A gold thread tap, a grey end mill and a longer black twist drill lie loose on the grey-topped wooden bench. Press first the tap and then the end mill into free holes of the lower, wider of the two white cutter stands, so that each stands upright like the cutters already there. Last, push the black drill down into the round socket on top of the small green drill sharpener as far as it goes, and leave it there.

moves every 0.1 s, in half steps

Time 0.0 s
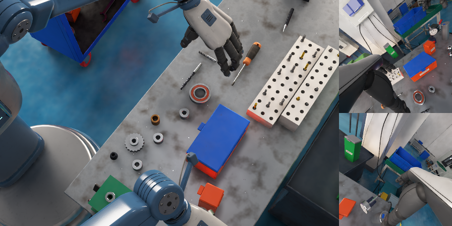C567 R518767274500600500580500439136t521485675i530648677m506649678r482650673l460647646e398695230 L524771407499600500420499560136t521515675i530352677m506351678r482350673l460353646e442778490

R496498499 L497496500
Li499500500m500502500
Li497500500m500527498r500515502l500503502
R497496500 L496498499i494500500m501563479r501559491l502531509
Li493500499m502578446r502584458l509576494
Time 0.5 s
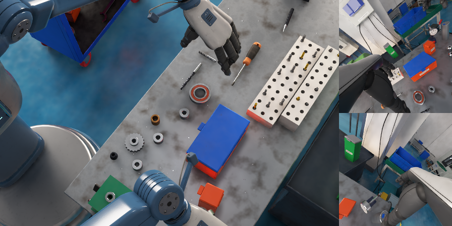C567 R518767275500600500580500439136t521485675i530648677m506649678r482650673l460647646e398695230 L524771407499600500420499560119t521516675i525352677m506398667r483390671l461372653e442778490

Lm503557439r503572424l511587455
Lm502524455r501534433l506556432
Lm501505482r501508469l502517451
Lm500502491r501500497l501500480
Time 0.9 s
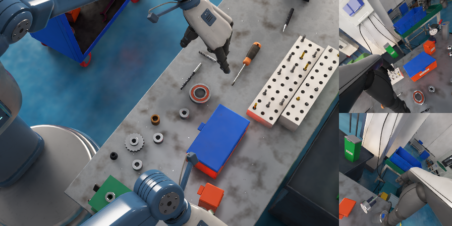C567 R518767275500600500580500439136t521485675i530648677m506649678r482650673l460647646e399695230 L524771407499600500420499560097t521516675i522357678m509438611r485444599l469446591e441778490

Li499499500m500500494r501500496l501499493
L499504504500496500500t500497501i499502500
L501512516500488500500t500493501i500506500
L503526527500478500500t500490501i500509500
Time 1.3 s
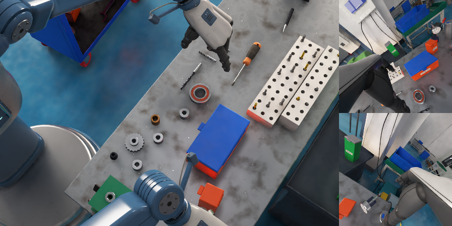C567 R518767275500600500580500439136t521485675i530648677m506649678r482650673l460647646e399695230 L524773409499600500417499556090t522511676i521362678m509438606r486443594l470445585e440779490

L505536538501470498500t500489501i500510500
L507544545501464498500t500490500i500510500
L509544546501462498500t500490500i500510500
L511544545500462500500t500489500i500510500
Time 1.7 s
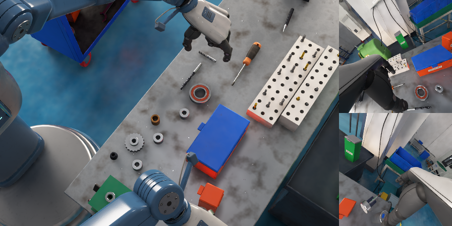C567 R518767275500600500580500439136t521485675i530648677m506649678r482650673l460647646e398695230 L527782418499600499406500533070t522497677i521374678m509438606r486443594l470445585e432786490

L511544545503462500500t500489500i500510500
L509546546503462500500t500489500i500511500
L509546546503462500500t500490500i500511494
L509546546503462500500t500491499i500511488
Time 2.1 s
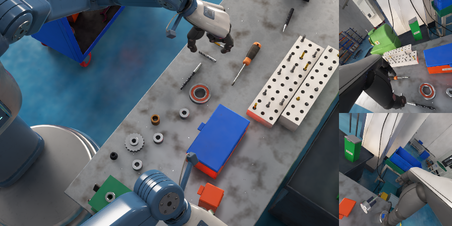C567 R518767275500600500580500439136t521485675i530648677m506649678r482650673l460647646e399695230 L530792428499600499400499506049t522484677i522389675m509438606r486443594l470445585e425791488

L509544546503462500500t500491494i501510482
L509546546503462500500t500490487i502509484
L510548547503462500500t500491484i502509490
L511550550504462498500t500496491i502509497
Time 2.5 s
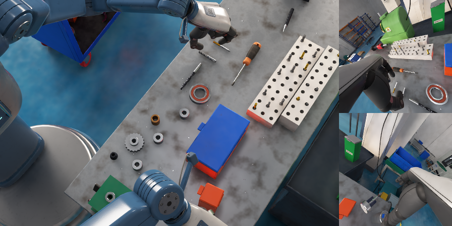C567 R518767275500600500580500439136t521485675i530648677m506649678r482650673l460647646e399695230 L532802438498600499402498479031t522472663i524402656m509438606r486443594l470445585e420796485

L512552551504462498500t500496491i501510499
L512552551501462498500t501494493i501510500
L511552553501462498500t502491494i500505500e493516485
L511550553503462500500t502490497i500504500e496514485
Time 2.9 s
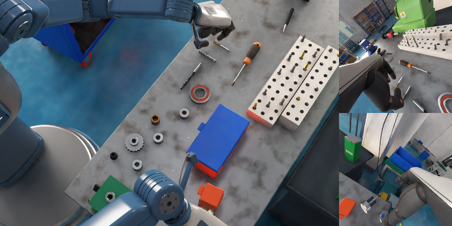C567 R518767275500600500580500439136t521485675i530648677m506649678r482650673l460647646e399695230 L535812448499600498410499456020t523466655i525411657m509438606r486443594l470445585e416800482

L511550553503462500500t501491500e501514481
L512552551503462500500t501492500
L512556551503462500500t500502500
L510556544503466500500t500498498i501507498m500500498r500499498l500499498
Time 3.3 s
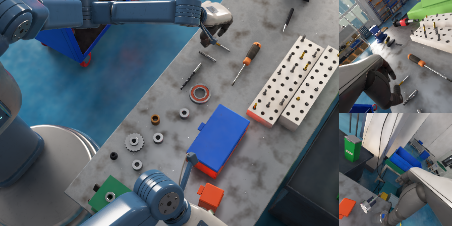C567 R518767275500600500580500439136t521485675i530648677m506649678r482650673l460647646e399695230 L538825460499600498427498431012t524458655i525412657m509438606r486443594l470445585e416804477

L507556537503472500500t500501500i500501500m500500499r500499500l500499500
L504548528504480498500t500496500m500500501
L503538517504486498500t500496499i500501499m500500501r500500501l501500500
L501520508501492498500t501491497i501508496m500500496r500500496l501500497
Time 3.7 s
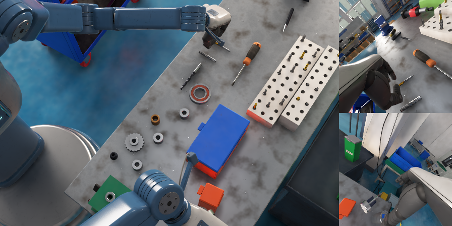C567 R518767275500600500580500439136t521485675i530648677m506649678r482650673l460647646e399695230 L539834465499600499436499423008t524455654i525414656m509438605r486443594l470444584e415807473

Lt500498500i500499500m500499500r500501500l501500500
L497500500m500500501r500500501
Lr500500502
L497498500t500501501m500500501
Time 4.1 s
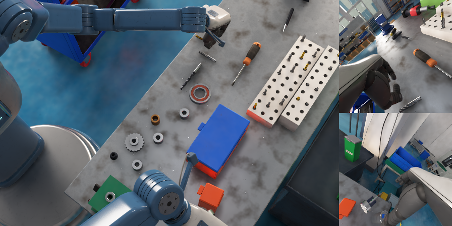C567 R518767275500600500580500439136t521485675i530648677m506649678r482650673l460647646e399695230 L540836465499600499438499422006t524453654i525414656m509438605r486443594l470444584e415808472

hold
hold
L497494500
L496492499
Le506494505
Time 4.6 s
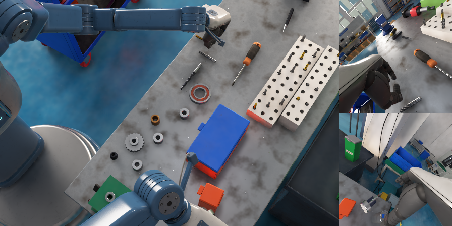C567 R518767275500600500580500439136t521485675i530648677m506649678r482650673l460647646e399695230 L539835465500600499438499422006t524453654i525413656m509438605r486443594l470444584e415807473

L497496500
hold
L494498501
L484496505
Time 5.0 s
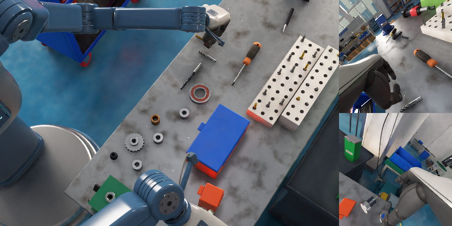C567 R518767275500600500580500439136t521485675i530648677m506649678r482650673l460647646e399695230 L539835466500600499438499422006t524453654i525413656m509438605r486443594l470444584e415807473

L469496512
L453496520
L441498526
L443496528
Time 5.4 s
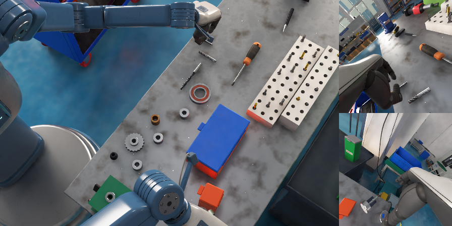C567 R518767275500600500580500439136t521485675i530648677m506649678r482650673l460647646e399695230 L529835470500600499438499422006t524453654i525413656m509438605r486443594l470444584e406808475

L452498522e461498513
L467498515e476496512
L476498512
hold
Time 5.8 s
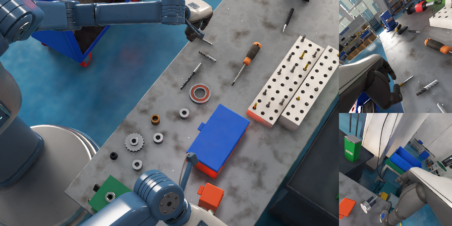C567 R518767275500600500580500439136t521485675i530648677m506649678r482650673l460647646e399695230 L523835474500600499438499422006t524453654i525413656m509438605r486443594l470444584e398807478

L494498501
hold
hold
L498502499500498500500
L498508496500496500500
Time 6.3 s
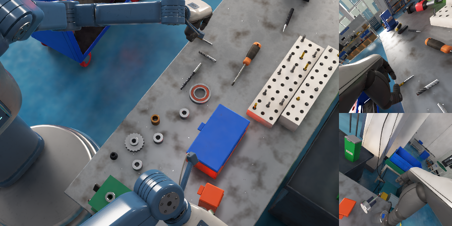C567 R518767275500600500580500439136t521485675i530648677m506649678r482650673l460647646e399695230 L523836473500600499438499421006t524453654i525413656m509438605r486443594l470444584e398808477

L498514496500496500500
L498516496501494498500
L497516498
L497516498500496500500
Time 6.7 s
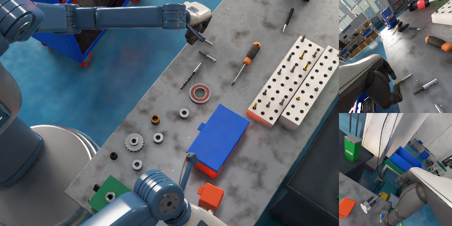C567 R518767275500600500580500439136t521485675i530648677m506649678r482650673l460647646e399695230 L523840473500600499441500419006t524453654i525413656m509438605r486443594l470444584e398809475

L498514499
L498512499
L497506500
L496502499
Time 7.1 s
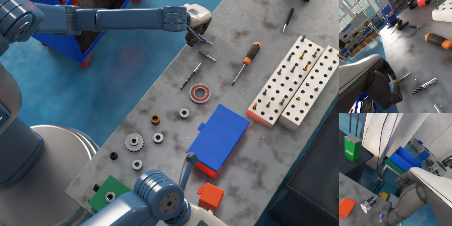C567 R518767275500600500580500439136t521485675i530648677m506649678r482650673l460647646e399695230 L523842473500600499442499419006t524453654i525413656m509438605r486443594l470444584e397810474

L497500500
hold
hold
L498496499
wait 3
L497498498
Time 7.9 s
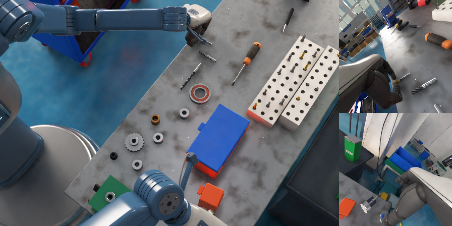C567 R518767275500600500580500439136t521485675i530648677m506649678r482650673l460647646e399695230 L523843473500600499442499419006t524453654i525413656m509438605r486443594l470444584e397810474

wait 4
L497498500
hold
L497500500
hold
L498500499
Li500500501
hold
hold
Lt500496500i500503500
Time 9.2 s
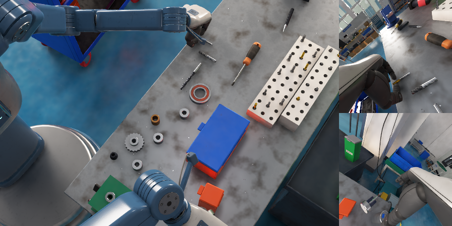C567 R518767275500600500580500439136t521485675i530648677m506649678r482650673l460647646e399695230 L523843473500600499442499419006t524453654i525413656m509438605r486443594l470444584e397810474

Lt500495500i500504500
Li500504500
Lt500497500i500504501
Lt500497500i500504501
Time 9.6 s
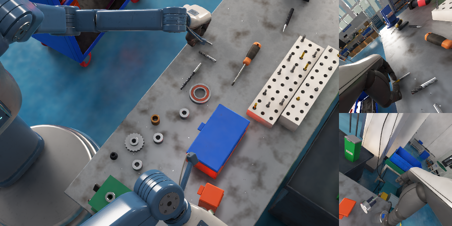C567 R518767275500600500580500439136t521485675i530648677m506649678r482650673l460647646e399695230 L523843472500600499442499419000t524449654i526417656m509438605r486443594l470444584e397810474

Li500504501
Lt500497500i501505500
Lt500496500i501505500
Li501505500
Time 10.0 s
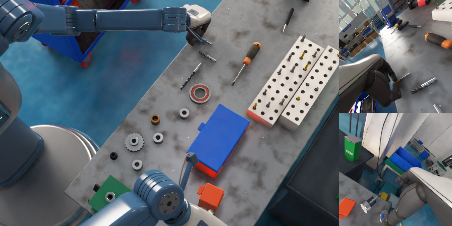C567 R518767275500600500580500439136t521485675i530648677m506649678r482650673l460647646e399695230 L523843472500600499442499419000t524446655i526422656m509438605r486443594l470444584e397810474

Lt500500499i499500500
Lt500499498i500502498m500500497r500500497l500500498
L497500500m500501495r500500496l500500496
L497498500t500497499i500502499r500500496
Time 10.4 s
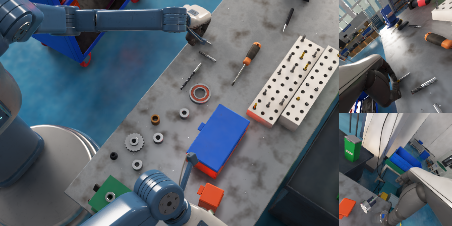C567 R518767275500600500580500439136t521485675i530648677m506649678r482650673l460647646e399695230 L523843472500600499442499419000t524445654i526423656m509438603r486443592l470444582e397810474

Li500502500m500500495r500500496l501499496
Lm500500496r500499496
Ll500499497
Lm500499497r500499497
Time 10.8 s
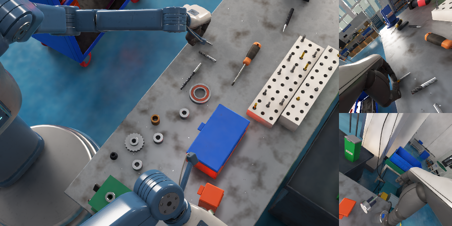C567 R518767275500600500580500439136t521485675i530648677m506649678r482650673l460647646e399695230 L523843472500600499442499419000t524445654i526423656m509438598r486443587l470443579e397810474

L498494499
L498488499
L500478497
L504466495
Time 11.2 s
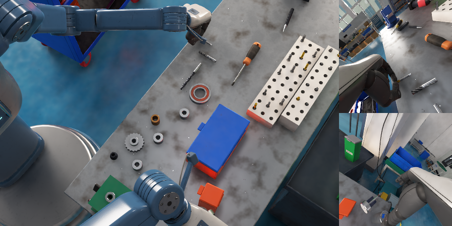C567 R518767275500600500580500439136t521485675i530648677m506649678r482650673l460647646e399695230 L523842472500600499442499419000t524445654i526423657m509437595r486442585l469443577e398810474

L507458493
L511452491
L509454491
L506456495e530488510
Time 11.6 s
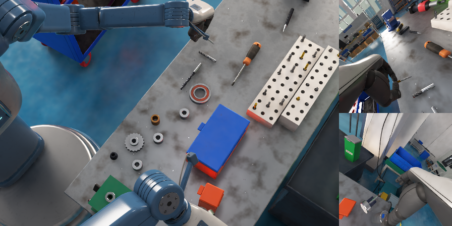C567 R518767275500600500580500439136t521485675i530648677m506649678r482650673l460647646e399695230 L525833471500600499442499419000t524444654i526423657m509437595r486442585l469443577e403809474

L502462497
L502466497
L502476497
hold
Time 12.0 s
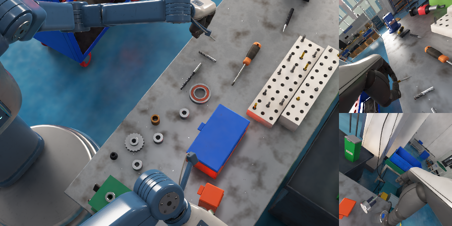C567 R518767275500600500580500439136t521485675i530648677m506649678r482650673l460647646e399695230 L527826470500600499442499419000t524444654i526423657m509437595r486442585l469443577e407807476

L497496500
hold
hold
hold
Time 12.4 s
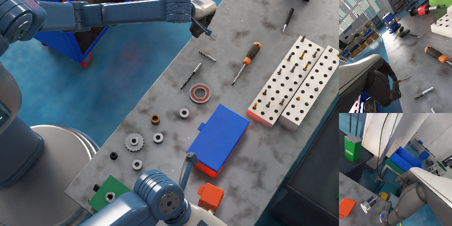C567 R518767275500600500580500439136t521485675i530648677m506649678r482650673l460647646e399695230 L527826470500600499442499419000t524444654i526423657m509437595r486442585l469443577e407807476

L505492494506506499500t501498499i501503498r499499500
L515484486511514498500t501495498i501506497m500500499r499498498l501500499
L527476480518522499500t501494497i501507496m500500497r500499497l500499497
L536470474521528498500i501507496m500500496r500499496
